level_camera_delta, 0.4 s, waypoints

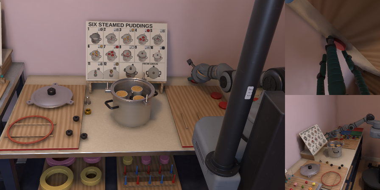R 371 832 1544, 6 54 84, -4 84 -54, 70. Base. Camera 864, 4 54 84, 100 -7 0

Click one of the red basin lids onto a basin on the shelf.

R476388463499500500497 B500500500
